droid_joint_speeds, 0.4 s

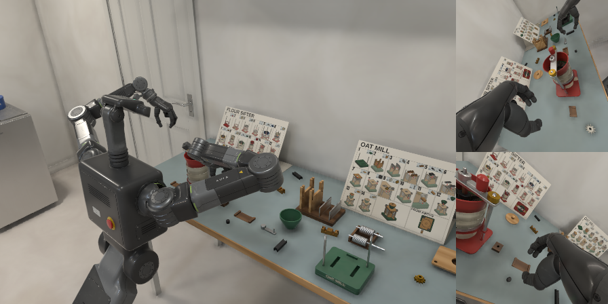R joints 113 41 -92 137 -112 90 -83, 381 -101 202, 5 2 -100, 100 -1 5, 39, tips 15 20 124, 23 73 125, 7 74 125, -10 40 66, -21 39 60. L joints 134 69 -108 90 124 -78 -33, 456 345 306, 0 0 -100, -56 83 0, 36, tips 15 -21 125, 24 -72 126, 6 -72 125, -10 -40 66, -21 -39 60. Torso joints 261. Base. Camera -492 -1056 991, 62 64 -46, 70 -71 -6

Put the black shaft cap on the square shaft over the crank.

[-0.29, 0.13, -0.40, 0.16, -0.60, -0.16, 0.15, 0.60, 0.000, 0.000, 0.000, 0.000, 0.000, 0.000, 0.000, 0.000, 0.000, 0.000, 0.000, 0.000, 0.000, 0.000, 0.000, 0.06, -0.01, -0.09, 0.00, 0.03, 0.02, -0.01, 0.62, 0.000, 0.000, 0.000, 0.000, 0.000, 0.000, 0.000, 0.000, 0.000, 0.000, 0.000, 0.000, 0.000, 0.000, 0.000, 0.000, 0.000, 0.000, 0.000]
